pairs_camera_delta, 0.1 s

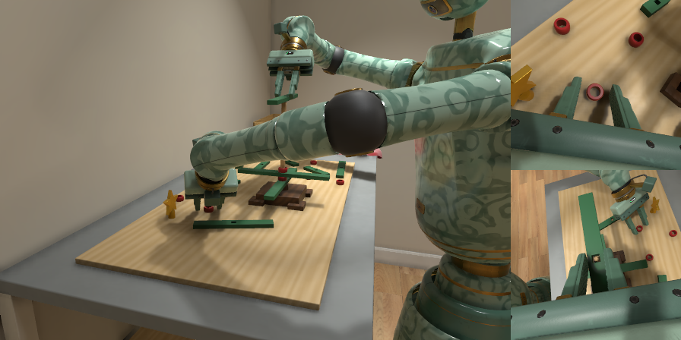R 72 -188 898, -20 88 -43, -95 -7 30, 23. L -111 81 874, -15 53 83, 98 -4 21, 40. Base. Camera 341, 0 -96 -26

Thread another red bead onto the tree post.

R: position x=+0 y=+5 z=+2 grip=-23 | L: position x=-1 y=+1 z=+0 rotation rx=+0.0 ry=-0.1 rz=+0.0 | base forward=+0 left=+0 turn_left=+0.0
